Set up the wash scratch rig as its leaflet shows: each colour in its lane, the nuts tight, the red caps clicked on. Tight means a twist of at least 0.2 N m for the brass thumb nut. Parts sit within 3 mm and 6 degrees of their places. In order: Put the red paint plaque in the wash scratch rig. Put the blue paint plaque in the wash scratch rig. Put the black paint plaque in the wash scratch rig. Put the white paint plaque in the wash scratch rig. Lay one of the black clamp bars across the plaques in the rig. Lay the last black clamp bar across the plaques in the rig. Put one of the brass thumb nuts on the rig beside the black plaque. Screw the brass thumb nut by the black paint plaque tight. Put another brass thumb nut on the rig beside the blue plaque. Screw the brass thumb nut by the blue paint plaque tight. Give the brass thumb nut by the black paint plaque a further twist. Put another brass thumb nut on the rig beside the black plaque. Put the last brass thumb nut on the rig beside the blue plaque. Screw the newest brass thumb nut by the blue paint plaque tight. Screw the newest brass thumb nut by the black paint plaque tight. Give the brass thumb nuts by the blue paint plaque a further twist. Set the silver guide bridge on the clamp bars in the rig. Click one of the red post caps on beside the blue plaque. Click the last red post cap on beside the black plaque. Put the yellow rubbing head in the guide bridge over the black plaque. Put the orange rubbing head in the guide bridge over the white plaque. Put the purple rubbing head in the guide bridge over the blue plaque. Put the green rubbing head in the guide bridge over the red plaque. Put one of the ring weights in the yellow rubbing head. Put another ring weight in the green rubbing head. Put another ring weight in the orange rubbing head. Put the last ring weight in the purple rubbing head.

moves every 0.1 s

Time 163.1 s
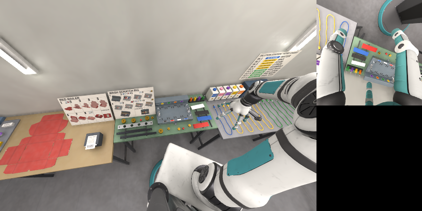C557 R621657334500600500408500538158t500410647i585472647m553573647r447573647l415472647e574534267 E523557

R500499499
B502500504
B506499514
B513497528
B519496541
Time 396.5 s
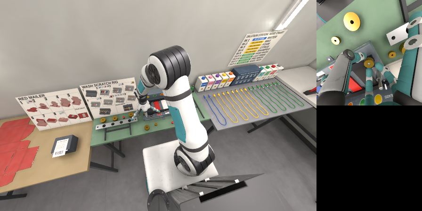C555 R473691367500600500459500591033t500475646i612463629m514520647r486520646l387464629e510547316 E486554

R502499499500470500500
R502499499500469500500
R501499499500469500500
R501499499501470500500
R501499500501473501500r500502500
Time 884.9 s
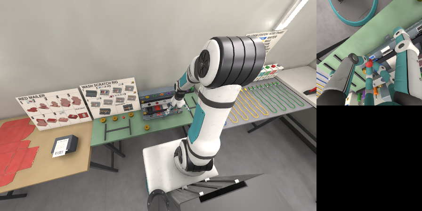C555 R536676368500600500476500597013t500486646i589471645m508512646r491512646l402468641e539535302 E486554

R510492539
R512497541
R513500541
R513499539501500500500
R512498537
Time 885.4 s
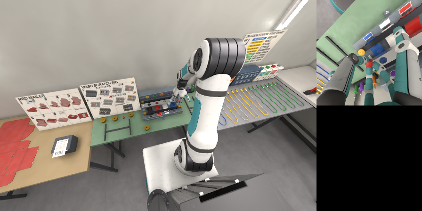C555 R542675390500600500476500597013t500486646i589471645m508512646r491512646l402468641e541541315 E486554

R509500530
R506503522
R505505514
R503506508t500515491m494489493
R502504503
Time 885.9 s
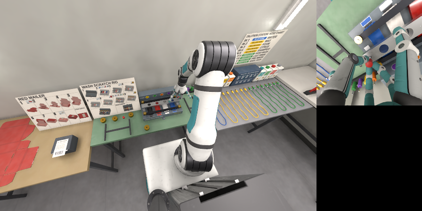C555 R545677400500600500476500597013t500486646i589471645m508512646r491512646l402468641e542546324 E486554

R501501500
hold
hold
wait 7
R500501499
R500502499
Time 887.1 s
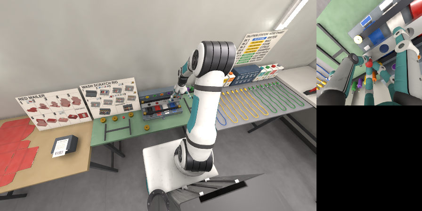C555 R545678400500600501476499597013t500486646i589471645m508512646r491512646l402468641e542546324 E486554

R499503500
R499503500
R499503500499500500500
R500503499
R500501499
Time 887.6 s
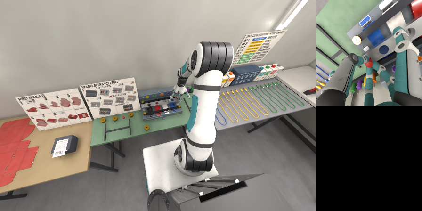C555 R544680400500600500476500597013t500486646i589471645m508512646r491512646l402468641e542548326 E486554

hold
Rm494489494r505489494
hold
hold
hold
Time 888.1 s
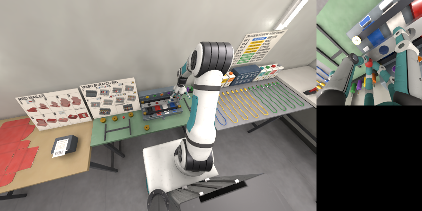C555 R544680400500600500476500597013t500486646i589471645m508511646r491512646l402468641e542547326 E486554

hold
Rt500512494m497493496r504492496
Rl499500499
Rt500513492m496492495r505491495
R500500500t500518488i501500499m493487491r508486491l498500499
Rt500519488m492486491
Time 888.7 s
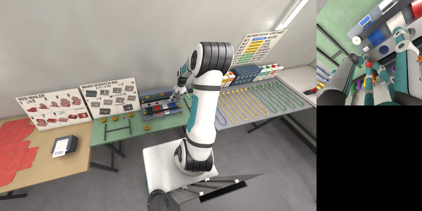C555 R544680400500600500476500597013t500486646i589471645m508511646r491512647l404469643e542548326 E486554

R501500500r509485490
R501500500
R501501499
R500501499
R500501499
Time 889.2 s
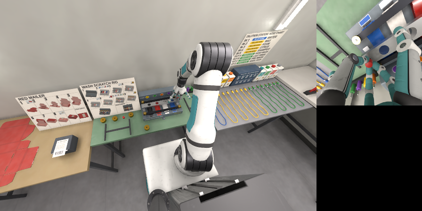C555 R544681400500600500476500597013t500487646i590471645m508511646r491512647l401468640e542548326 E486554

R500501499
R501501499
R501502499
R501502499i499500501m492488491
hold
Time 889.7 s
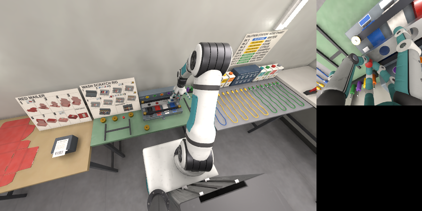C555 R544682400500600500476500597013t500487646i590471645m508511646r491512646l401468640e542548327 E486554

R501500499
R501501500m492488492
hold
R500501499501499500500
R500501499
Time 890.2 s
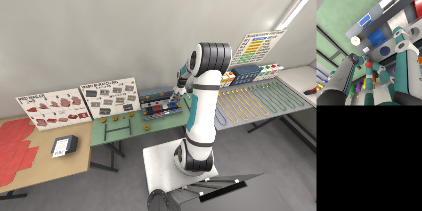C555 R544682400500600500476500597013t500486646i589471645m508511646r491512646l401468640e542549327 E486554

R501501500500500500500
hold
Rt500520486m491486490r510483488
R501499499t500522485m489485489r511481487
hold
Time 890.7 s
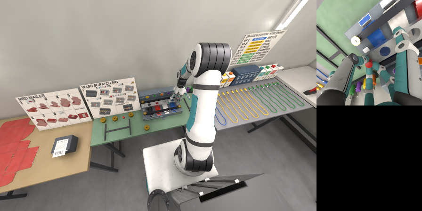C555 R544683400500600500476500597012t500487646i589471645m508511646r491512646l401468640e542549327 E486554

Rt500522485
hold
hold
hold
R500500500t500517489i499500500m493488493r508484490
R500501499
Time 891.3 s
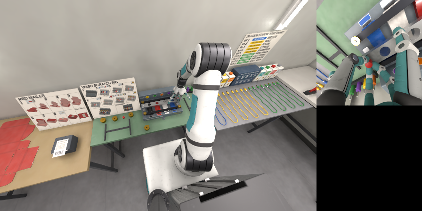C555 R544683400500600500476500597012t500487646i589471645m508511646r491512646l401468640e542549327 E486554

R500501499t500519488m492487492r508483489
R500502499t500521486i501500500m490486490r510482488
R500503499t500524484m489484488r511480486
R501503499t500525482m489483487r512480485
R501504499
R501505498
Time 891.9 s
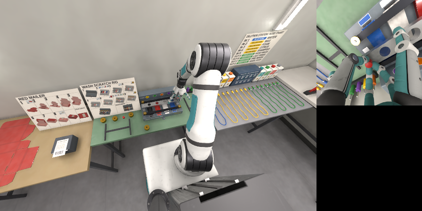C555 R544683401500600500476500597011t500487646i589471645m507511646r491512646l401468640e542549328 E486554

hold
R501506499
hold
R501507499
R501508499
Rt500524483m488482486r513482486
R501500500
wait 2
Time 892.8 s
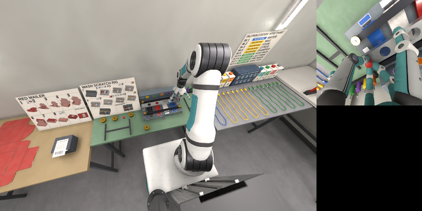C555 R544683400500600500476500597011t500487646i589471646m508510646r492512646l401468640e542549328 E486554

R501500499
hold
hold
R501500499
hold
Rm486483486r511480486
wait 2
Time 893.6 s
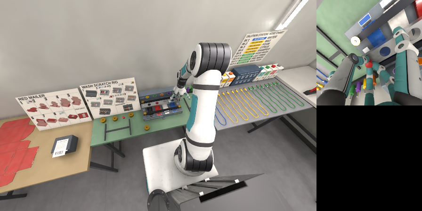C555 R544683400500600500476500597011t500487646i589471646m508511646r492512646l401468640e542549328 E486554

Rt500521486m489485488r510483488
Rt500509495m495493496r504493496
Rt500499500m501500500r501500500
R501499499r500501500
R501496498m500501500r500501500
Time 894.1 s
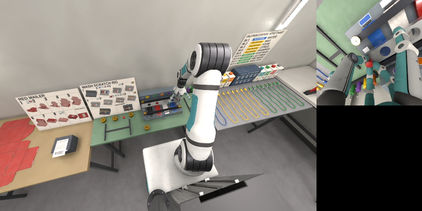C555 R544683400500600500476500597016t500484646i589471646m510512646r492514646l401468640e542549327 E486554

R501492498t500500499m500501499r499501499
R500490499t500499499m500502499r499501499
R499491499t500496499m502503499r497503499
R499494499
R500497499t500497500i504499498m502503500r498502500l498499498
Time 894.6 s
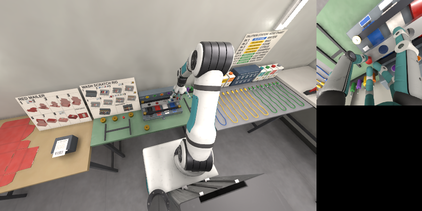C555 R544679400500600500476500597023t500481645i589471645m511515645r489517645l401468640e542547325 E486554

Rt500498501i513496492m501502501r499501501l494498495
Ri514495491m501502501r499500501l492497493
Ri520493485m500500501r499500501l486495488
Rt500503501m498497501r501497501
Rt500504500i510497492r502496500
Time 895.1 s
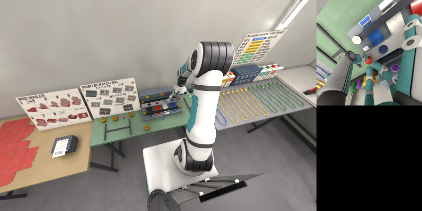C555 R544679400500600500476500597023t500481647i610464631m511516647r488517647l392465634e542547325 E486554

Rt500504500m497496500r503496500
Rt500505500m497495500r503495500
Rt500504500m497495499r503496500
Rt500505500m497495500r503496500
Rt500505500m496495500r504495500
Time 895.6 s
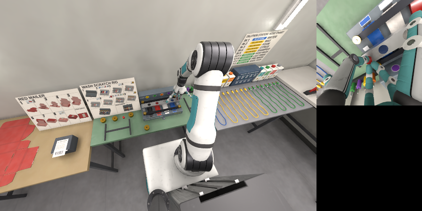C555 R544679400500600500476500597009t500487647i613463629m507509647r492511647l391464632e542547325 E486554

Rt500505500m497496500r503495500
Rt500505500m495494501r504495499
Rt500505500r501499499
Rr503498498
Rt500505497i498501502m494494494r506494496l498499498
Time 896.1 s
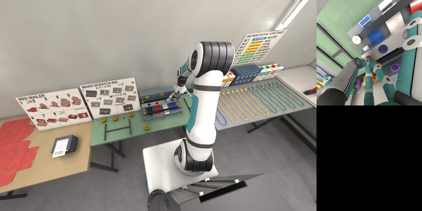C555 R544679400500600500476500597001t500493647i613463629m506506650r493508647l390464632e542547325 E486554

Rt500504496i496501503m494494493l499500499
Rt500506496i495502504m493492496r506493496
Rt500505497l499500499
Ri498501502
Rl498499498
